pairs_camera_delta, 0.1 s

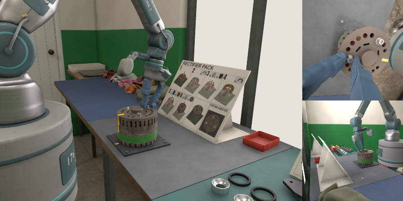R -23 16 913, -23 96 14, -85 -12 -51, 17. Camera 399, 0 -96 -27

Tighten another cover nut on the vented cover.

position x=+0 y=+1 z=+2 rotation rx=+0.4 ry=+0.1 rz=-0.4 grip=-7
